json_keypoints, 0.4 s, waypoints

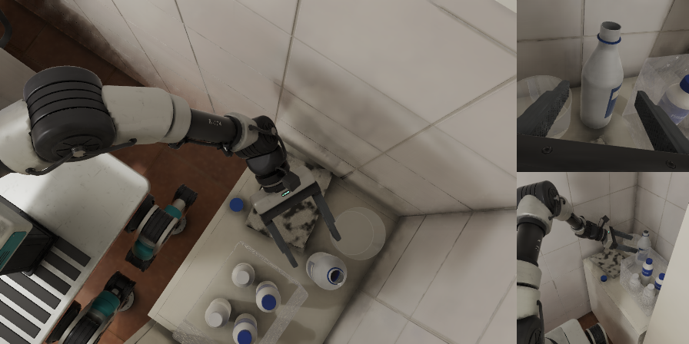R 360 -587 149, -38 -80 -46, -90 43 0, 94. Camera 325 -462 1094, 11 6 -99, 55 -83 1
{"arm": {"points": [405.4, -490.3, 204.1, 411.5, -611.0, 149.1, 308.3, -562.4, 149.2]}}

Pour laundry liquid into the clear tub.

{"arm": {"points": [383.7, -540.5, 175.6, 389.7, -661.3, 120.5, 286.5, -612.6, 120.6]}}
